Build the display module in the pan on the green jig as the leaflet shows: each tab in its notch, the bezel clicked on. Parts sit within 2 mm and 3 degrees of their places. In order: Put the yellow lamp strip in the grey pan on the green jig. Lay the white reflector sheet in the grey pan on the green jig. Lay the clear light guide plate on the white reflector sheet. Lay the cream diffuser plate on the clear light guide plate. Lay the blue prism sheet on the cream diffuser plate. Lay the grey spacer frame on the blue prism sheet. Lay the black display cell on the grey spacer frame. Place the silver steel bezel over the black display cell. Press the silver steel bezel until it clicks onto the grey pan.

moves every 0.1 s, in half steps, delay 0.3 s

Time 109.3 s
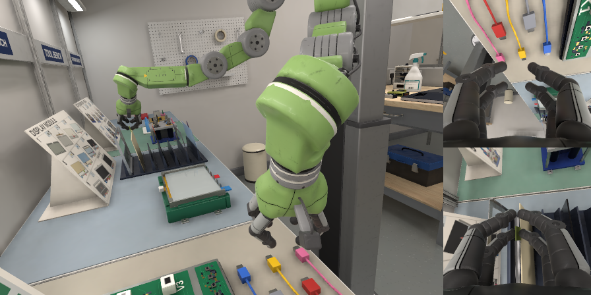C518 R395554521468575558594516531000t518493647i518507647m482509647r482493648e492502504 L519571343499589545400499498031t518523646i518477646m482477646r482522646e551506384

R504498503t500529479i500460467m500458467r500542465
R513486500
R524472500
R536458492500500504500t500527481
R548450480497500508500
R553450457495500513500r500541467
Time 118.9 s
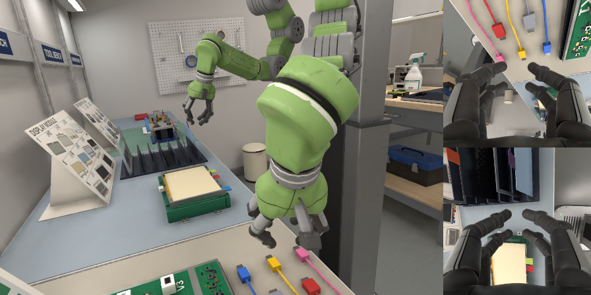C518 R468547489474593525594518529015t518485647i518516646m482516647r482484647e545509516 L519571343499589545400499498031t518523646i518477646m482477646r482522646e551506384

R466514582503498492500
R472530566504500494500
R481540544505500496500
R491542524
R501538511
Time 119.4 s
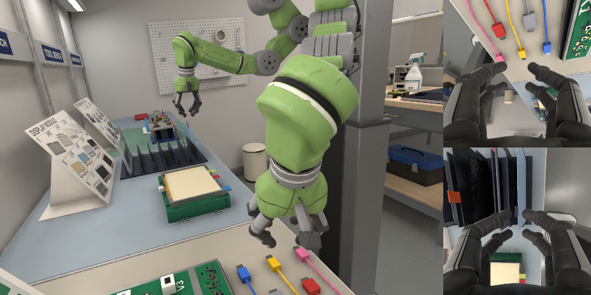C518 R459546511488596526595503532015t518485647i518516646m482516647r482484647e539506514 L519571343499589545400499498031t518523646i518477646m482477646r482522646e551506384

R506526504
hold
R503502501
hold
hold
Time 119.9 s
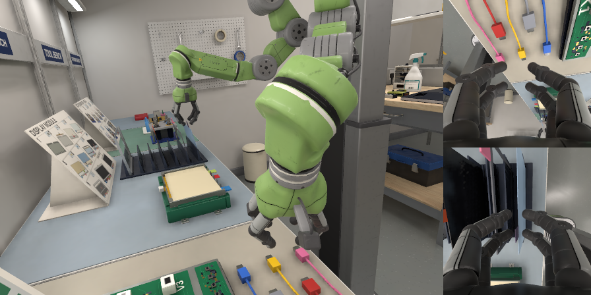C518 R457556516490596528595501532015t518485647i518516646m482516647r482484647e539510515 L519571343499589545400499498031t518523646i518477646m482477646r482522646e551506384

R498500501t500506500i500495500m500494500r500506500
R497502499
Rt500506500m500494500r500506500
R500500500t500506500i500495500m500494500r500506500
Rt500506500i500495500m500494500r500506500
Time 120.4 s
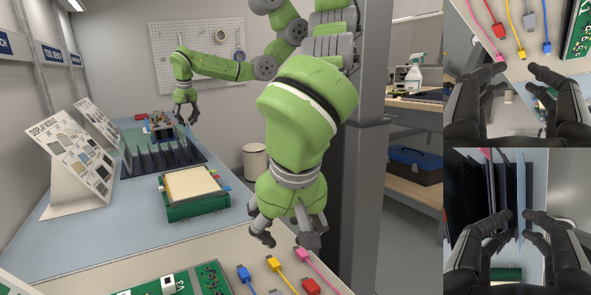C518 R457556516489595528595501532010t518488647i518514647m482513647r482487647e539510515 L519571343499589545400499498031t518523646i518477646m482477646r482522646e551506384

Ri500495500
Rt500501499i500497500m500498499r500502499
Rt500509495i500488494m500487493r500514493
Rt500520489i500473484m500472483r500529483
R503498501t500529481i500462471m500460470r500541469
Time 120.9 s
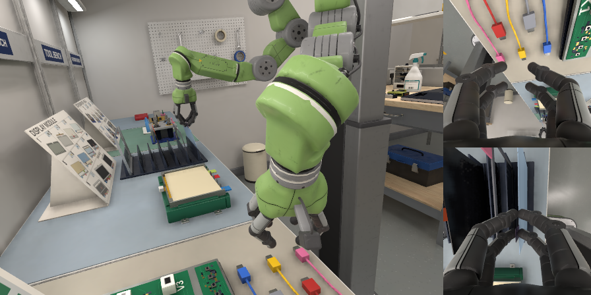C518 R456556515489595528595501532000t518495647i518508647m482507647r482493648e538510515 L519571343499589545400499498031t518523646i518477646m482477646r482522646e551506384

R512484501t500530478i500459467m500458466r500542465
R522470499498500501500i500459468
R531456486t500529479i500460468r500542466
R538448469499500503500m500459467
R540448444498500505500
R539454422496500506500
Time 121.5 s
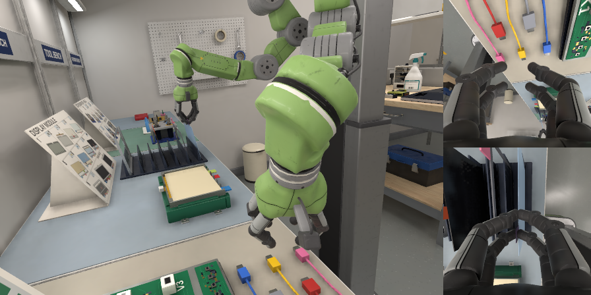C518 R459552515489596527595502532000t518498645i518507646m482505646r482495646e541508515 L519571343499589545400499498031t518523646i518477646m482477646r482522646e551506384

R537468410496500511500
R537482405496500515500
R540490402496500515500
R544494400494500516500
R544498400493500519500
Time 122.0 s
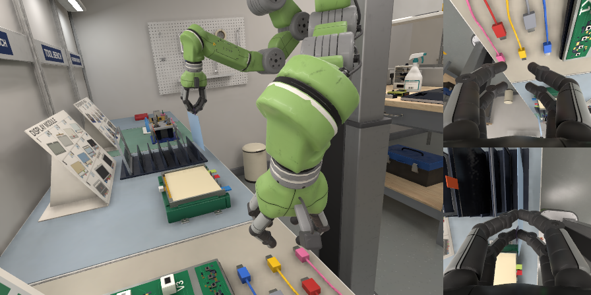C518 R469540496481595525594510532000t518498645i518507646m482505646r482495646e547505517 L519571343499589545400499498031t518523646i518477646m482477646r482522646e551506384

R542504401494500520500
R536506403493500528500
R531508410491500533500
R526510424489500534500
R522510434490500536500e500522491
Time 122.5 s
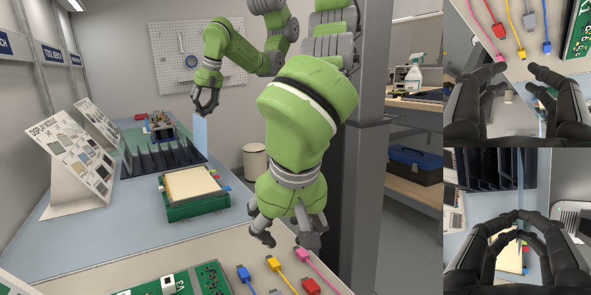C518 R480539468464591522591529531000t518498645i518507646m482505646r482495646e545509515 L519571343499589545400499498031t518523646i518477646m482477646r482522646e551506384

R519512438491498537500
R520516440490498536500
R517522443492500535500
R514528449492500535500
R512532455491498533500
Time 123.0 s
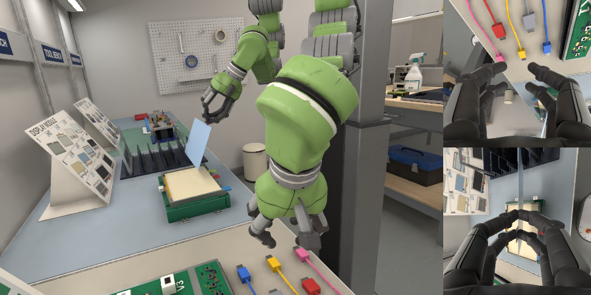C518 R485542448436575516576559528000t518498645i518507646m482505646r482495646e545516511 L519571343499589545400499498031t518523646i518477646m482477646r482522646e551506384

R513536461490498531500
R512540465490500531500
R511544466490500531500
R510542469491498528500
R509536472492498526500
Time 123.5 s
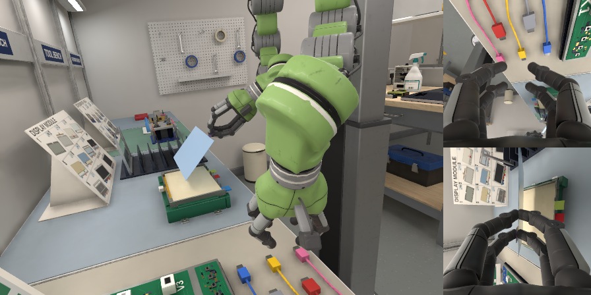C518 R488549435416553511554581523000t518498645i518507646m482505646r482495646e546521505 L519571343499589545400499498031t518523646i518477646m482477646r482522646e551506384

R507528477494500520500
R506520484495498513500
R503510492496498506500
hold
hold
